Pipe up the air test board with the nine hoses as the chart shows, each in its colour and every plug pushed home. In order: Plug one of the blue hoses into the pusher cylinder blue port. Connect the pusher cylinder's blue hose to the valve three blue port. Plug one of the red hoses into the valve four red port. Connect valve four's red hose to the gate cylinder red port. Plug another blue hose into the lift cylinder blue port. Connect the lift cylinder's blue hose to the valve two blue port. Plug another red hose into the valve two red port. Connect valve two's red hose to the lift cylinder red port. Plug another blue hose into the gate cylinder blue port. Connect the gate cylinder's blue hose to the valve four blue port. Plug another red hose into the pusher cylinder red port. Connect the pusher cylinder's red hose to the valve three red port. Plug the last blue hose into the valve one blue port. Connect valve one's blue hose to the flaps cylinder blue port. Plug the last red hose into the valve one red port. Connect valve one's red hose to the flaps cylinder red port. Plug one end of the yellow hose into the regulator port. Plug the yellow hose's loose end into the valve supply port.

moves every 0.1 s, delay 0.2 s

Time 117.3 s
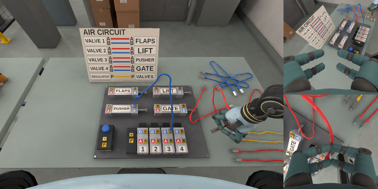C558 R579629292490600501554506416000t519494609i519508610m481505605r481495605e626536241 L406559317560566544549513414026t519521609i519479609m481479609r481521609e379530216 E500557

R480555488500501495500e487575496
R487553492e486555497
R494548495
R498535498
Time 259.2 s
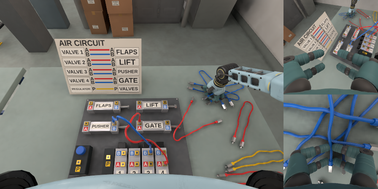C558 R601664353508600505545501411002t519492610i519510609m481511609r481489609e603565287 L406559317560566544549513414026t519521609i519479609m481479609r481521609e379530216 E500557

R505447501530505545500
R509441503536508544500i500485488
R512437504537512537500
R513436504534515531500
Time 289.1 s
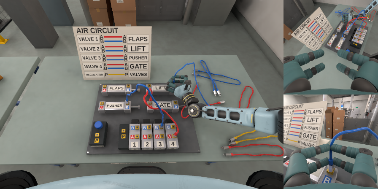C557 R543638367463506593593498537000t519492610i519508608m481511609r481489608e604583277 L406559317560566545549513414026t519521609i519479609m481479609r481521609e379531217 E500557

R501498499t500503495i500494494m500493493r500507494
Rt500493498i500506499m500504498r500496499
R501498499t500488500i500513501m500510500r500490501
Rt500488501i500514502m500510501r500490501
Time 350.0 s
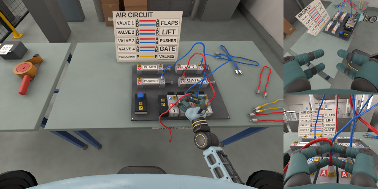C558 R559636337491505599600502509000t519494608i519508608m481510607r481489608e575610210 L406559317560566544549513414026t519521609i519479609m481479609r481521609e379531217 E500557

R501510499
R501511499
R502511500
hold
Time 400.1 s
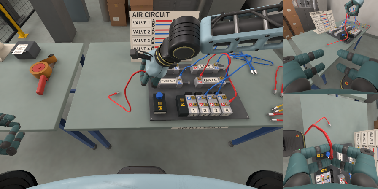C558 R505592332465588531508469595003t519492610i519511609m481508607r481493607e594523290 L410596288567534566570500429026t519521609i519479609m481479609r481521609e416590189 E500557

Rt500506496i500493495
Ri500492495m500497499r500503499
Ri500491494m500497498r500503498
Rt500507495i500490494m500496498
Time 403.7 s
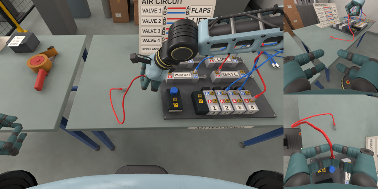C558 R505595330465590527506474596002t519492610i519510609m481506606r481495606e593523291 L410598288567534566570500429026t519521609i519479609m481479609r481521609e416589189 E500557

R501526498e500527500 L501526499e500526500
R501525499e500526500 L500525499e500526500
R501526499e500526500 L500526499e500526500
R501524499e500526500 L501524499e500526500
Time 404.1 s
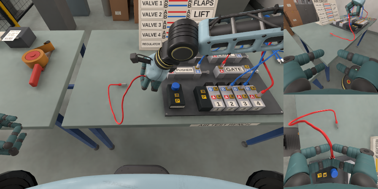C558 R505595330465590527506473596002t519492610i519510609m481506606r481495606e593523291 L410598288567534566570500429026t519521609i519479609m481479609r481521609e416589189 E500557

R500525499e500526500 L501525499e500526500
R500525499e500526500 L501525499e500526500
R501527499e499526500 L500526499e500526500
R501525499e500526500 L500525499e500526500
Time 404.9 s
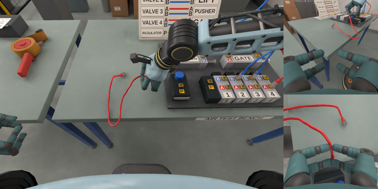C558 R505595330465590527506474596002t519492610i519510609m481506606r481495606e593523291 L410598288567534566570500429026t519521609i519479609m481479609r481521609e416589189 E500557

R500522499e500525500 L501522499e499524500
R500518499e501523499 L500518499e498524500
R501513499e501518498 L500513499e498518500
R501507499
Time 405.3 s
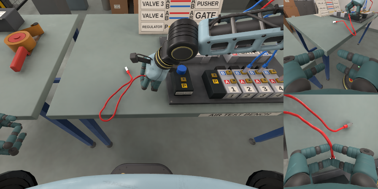C558 R504594330465590527506474596002t519492610i519510609m481506606r481495606e593523291 L410598288567534566571500429026t519521609i519479609m481479609r481521609e416589189 E500557

L501503499
hold
hold
hold
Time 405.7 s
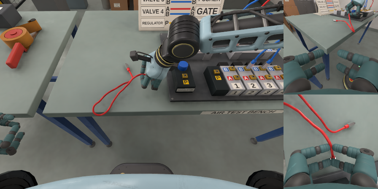C558 R505593330465590527506473596002t519492610i519510609m481506606r481495606e593524291 L410596288567534566570500429026t519521609i519479609m481479609r481521609e416590189 E500557

hold
Rt500507493i500489491m500496496r500504496
Rt500497498i500499497m500505501r500494501
Rt500489499i500509499m500513503r500486503
Rt500487500i500511500m500514503r500485503
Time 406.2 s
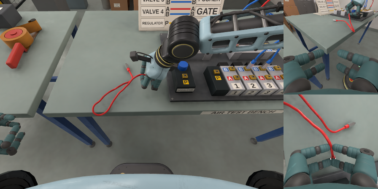C558 R505593330465590527506474596003t519492609i519510609m481506606r481495606e593524291 L410597288567534566570500429026t519521609i519479609m481479609r481521609e416590189 E500557

Rt500489501i500511501m500511503
Rt500496500i500505501
hold
Rt500501500m500501500
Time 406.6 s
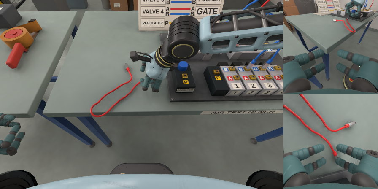C558 R505593330465590527506474596026t519478609i519520609m481519609r481480609e593524291 L410597288567534566570500429026t519521609i519479609m481479609r481521609e416590189 E500557

hold
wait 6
R501499499 L501499499
R501496499 L501496499
R501491499e500492500 L501491499e500492500
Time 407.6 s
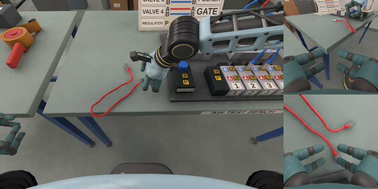C558 R505593330465590527506474596026t519479609i519521609m481521609r481479609e593524291 L410597288567534566570500429026t519521609i519479609m481479609r481521609e416590189 E500557

R500485499e499485500 L501485499e500485500
R500480499e499479501 L500479499e500478500
R500475499e500475500 L500475499e500476500
R501470499e500473499 L500470499e499474500
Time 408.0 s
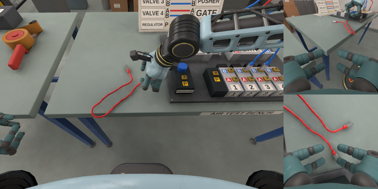C558 R505593330465590527506474596026t519479609i519521609m481521609r481479609e594525291 L410596288567534566570500429026t519521609i519479609m481479609r481521609e416591189 E500557

R501468499e501472498 L501468499e499474500
R501470499e500473499 L501470499e499474500
R501472499e500474500 L501472499e500474500
R501473499e500474500 L501473499e500474500
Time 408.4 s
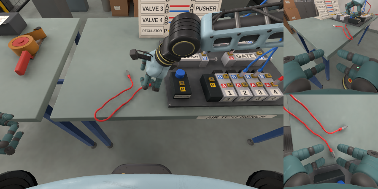C558 R505591330465590527506474596026t519479609i519521609m481521609r481479609e594524290 L410595288567534566570500429026t519521609i519479609m481479609r481521609e415591189 E500557

R501475499e500475500 L501475499e501474500
R500474499e499474500 L500474499e500474500
R500475499e499475501 L500475499e500475500
R500474499e500474500 L500473499e500475500
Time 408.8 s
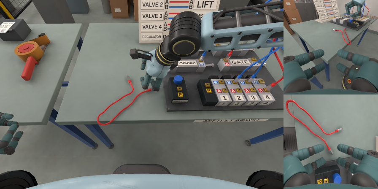C558 R505591330465590527506474596026t519479609i519521609m481521609r481479609e594524290 L410595288567534566570500429026t519521609i519479609m481479609r481521609e415591189 E500557

R501474499e500475500 L501474499e500475500
R501475499e500475500 L501475499e501475500
R501474499e500474500 L501474499e500474500
R501473499e500474500 L501473499e500474500
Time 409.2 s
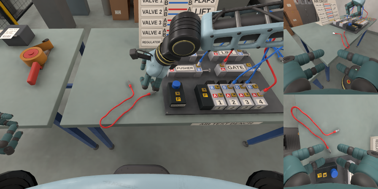C558 R505591330465590527506474596026t519479609i519521609m481521609r481479609e594524290 L410594288567534566570500429026t519521609i519479609m481479609r481521609e415591189 E500557

R501474499e500474500 L501474499e500474500
R501474499e500475500 L501474499e500474500
R501475499e500475500 L501475499e500474500
R501474499e500475500 L500475499e500475500
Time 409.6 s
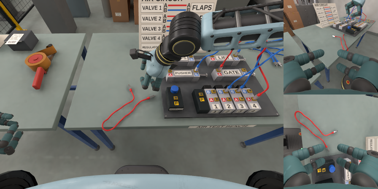C558 R505591330465590527506474596026t519479609i519521609m481521609r481479609e594524290 L410595288567534566570500429026t519521609i519479609m481479609r481521609e415591189 E500557

R500474499e500474500 L500474499e500475500
R500474499e500474500 L501474499e500475500
R500475499e500475500 L501474499e501475500
R501474499e500475500 L501474498e501475500
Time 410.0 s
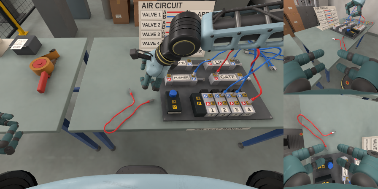C558 R505591330465590527506474596026t519479609i519521609m481521609r481479609e594524290 L410595288567534566571500429026t519521609i519479609m481479609r481521609e415591189 E500557

R501475499e500475500 L501474498e501475500
R501477498e500476501 L501477499e501475500
R501482498e499478502 L501482499e501477500
R501488498e499485501 L500488499e501484500
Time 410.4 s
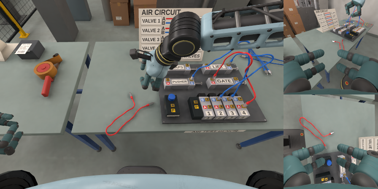C558 R505591330465590527506474596026t519479609i519521609m481521609r481479609e594524290 L410595288567534566570500429026t519521609i519479609m481479609r481521609e416591189 E500557

R501494499
hold
L501499499
hold
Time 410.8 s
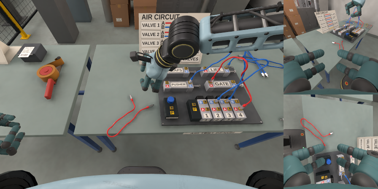C558 R505593330465590527506474596026t519479609i519521609m481521609r481479609e593524291 L410596288567534566571500429026t519521609i519479609m481479609r481521609e416590189 E500557

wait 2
R505498501501501499500
R513496506502502498500
R525492514504504496500e509491490
R538488521505506494500e513486484
R552482526507509492500e517483478
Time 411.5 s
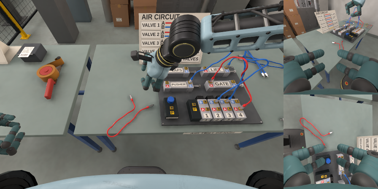C558 R506593331466590528507473596026t519479609i519521609m481521609r481479609e594523290 L410596288567534566570500429026t519521609i519479609m481479609r481521609e416590189 E500557

R565476529508511490500e521481471
R578470529509514489500e524480464
R587464526508516490500e527482457
R595460519508517491500e530486451
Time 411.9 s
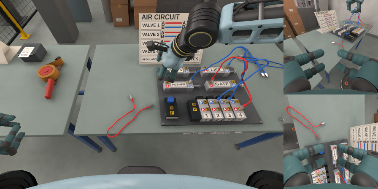C558 R522588339477590537513465593026t519479609i519521609m481521609r481479609e600519283 L410597288567534566570500429026t519521609i519479609m481479609r481521609e416590189 E500557

R598458511507518493500e531493447
R598460501506518496500e531501444
R593465492504517499500e530510444
R584472484502515502500e528520447
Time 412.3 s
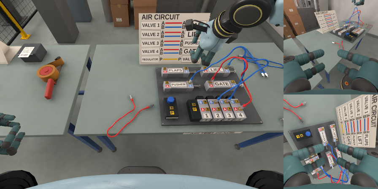C558 R554575347493587548526455586026t519479609i519521609m481521609r481479609e610514267 L410597288567534566570500429026t519521609i519479609m481479609r481521609e416590189 E500557

R571481479500512505500e526529453
R556490477499507507500e522537462
R539498479498501509500e519544472
R522505483498495508500e515548483
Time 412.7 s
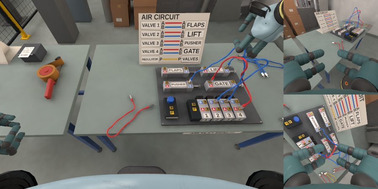C558 R584564343499585552541453578026t519479609i519521609m481521609r481479609e621521248 L410596288567534566570500429026t519521609i519479609m481479609r481521609e416590189 E500557

R507508488499490506500e510546495
R495508493500485503500e507542505
R485506498500481499500e502540514
R476504501501477497500e499536524 Le500498500
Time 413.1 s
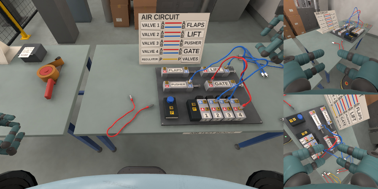C558 R593565337489585551543458580026t519479609i519521609m481521609r481479609e626538240 L410596288567534566570500429026t519521609i519479609m481479609r481521609e415590189 E500557

R470501504502476495500e497532530
R466497505503476493500e494524533
R464494505503476492500e492516534
R465492505503478491500e491508533
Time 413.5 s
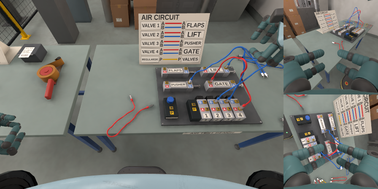C558 R587567337478585548521456587026t519479609i519521609m481521609r481479609e627551246 L410597288567534566570500429026t519521609i519479609m481479609r481521609e416590189 E500557

R468491504503480491500e492503528
R473491502503483491500e491500526
R478491501503486493500e492498521
R484493500503489494500e494498515
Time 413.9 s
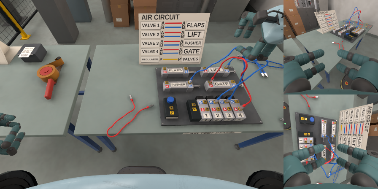C558 R575565339474586544493452588026t519479609i519521609m481521609r481479609e624555258 L410597288567534566571500429026t519521609i519479609m481479609r481521609e416590189 E500557

R489495500502493496500e496498510
R494497499501496498500e498498505
hold
hold
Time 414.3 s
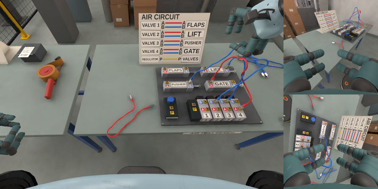C558 R569562339475587543476451584026t519479609i519521609m481521609r481479609e622554264 L410596288567534566571500429026t519521609i519479609m481479609r481521609e416590189 E500557

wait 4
R499499499
hold
hold
hold
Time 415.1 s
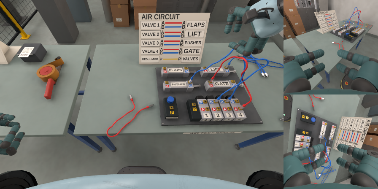C558 R568561340475587543475451584026t519479609i519521609m481521609r481479609e622553264 L410596288567534566570500429026t519521609i519479609m481479609r481521609e416590189 E500557

R485509497498499499500
R470519496495497499500
R454529494492496498500
R446535494491495497500
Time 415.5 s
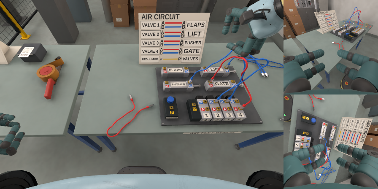C558 R565563339475587542474452584026t519479609i519521609m481521609r481479609e621554265 L410596288567534566570500429026t519521609i519479609m481479609r481521609e415590189 E500557

R442540493490495497500
R442543492490495497500
R444545492490495497500
R446547492491496497500
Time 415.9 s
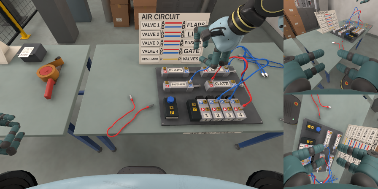C558 R547576337476592530468463587026t519479609i519521609m481521609r481479609e615559276 L410596288567534566571500429026t519521609i519479609m481479609r481521609e416590189 E500557

R448550493492496497500
R451553493492497496500
R454555494492497496500
R456557494492498496500
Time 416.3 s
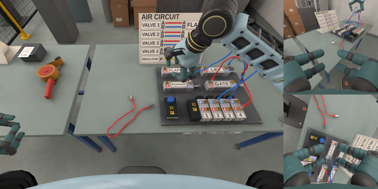C558 R528593335479596518462475589026t519479609i519521609m481521609r481479609e603566287 L410596288567534566571500429026t519521609i519479609m481479609r481521609e416590189 E500557

R460560495493498496500e465520512
R464563495494498496500
R471566496495499495500
R479568497495500495500
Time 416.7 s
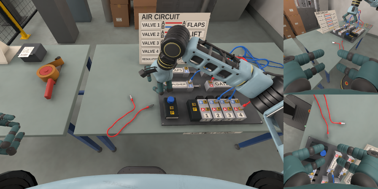C558 R513613334484598508459486590026t519479609i519521609m481521609r481479609e590573293 L410596288567534566571500429026t519521609i519479609m481479609r481521609e416590189 E500557

R487570498495500494500
R493570499496500494500
R497565499498500494500
R500556499499501495500
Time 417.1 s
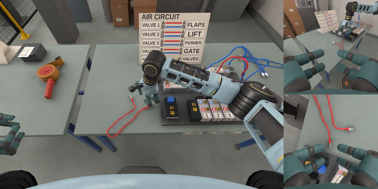C558 R506637333491600500457496590026t519479609i519521609m481521609r481479609e578581295 L410596288567534566571500429026t519521609i519479609m481479609r481521609e416590189 E500557

R502536499
hold
R503505500501500500500
hold
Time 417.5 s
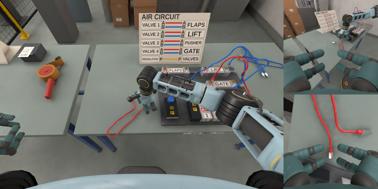C558 R505654333497600498458501591026t519479609i519521609m481521609r481479609e571587293 L410596288567534566571500429026t519521609i519479609m481479609r481521609e416590189 E500557

hold
hold
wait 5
R501507499499499502500
R501515498497499504500
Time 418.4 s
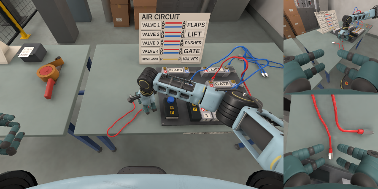C558 R505655333497600499458500591026t519479609i519521609m481521609r481479609e571587293 L410596288567534566570500429026t519521609i519479609m481479609r481521609e416590189 E500557

R501520498497499504500e499504496
R500520498499500503500
R500517498
R500514498
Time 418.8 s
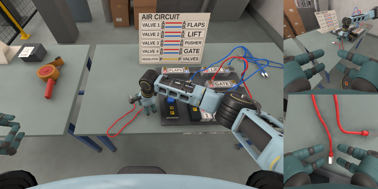C558 R505660333493600496457501590026t519479609i519521609m481521609r481479609e571589292 L410596288567534566570500429026t519521609i519479609m481479609r481521609e416590189 E500557

R500510498
R500507499
R500506499
R500506499
